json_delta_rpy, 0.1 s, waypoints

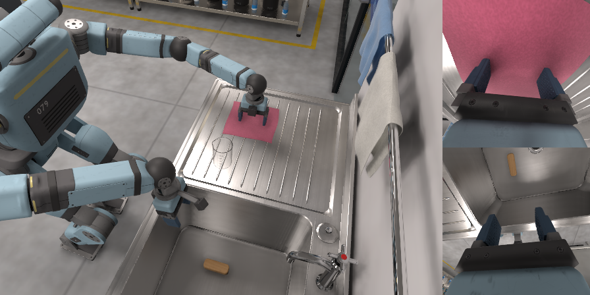R 701 -270 1025, 17 0 -98, 0 -100 0, 65. L 796 269 909, 0 0 -100, 100 4 0, 88. Camera 944 -663 1831, -19 62 -76, 96 29 0

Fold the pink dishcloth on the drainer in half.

{"right": {"position": {"x": 1.6, "y": 0.5, "z": -1.2}, "rotation": {"roll": 0.0, "pitch": -0.1, "yaw": -0.1}}, "left": {"position": {"x": -0.4, "y": 2.5, "z": -4.0}, "rotation": {"roll": -0.2, "pitch": -0.2, "yaw": -0.2}, "grip": 0.82}}
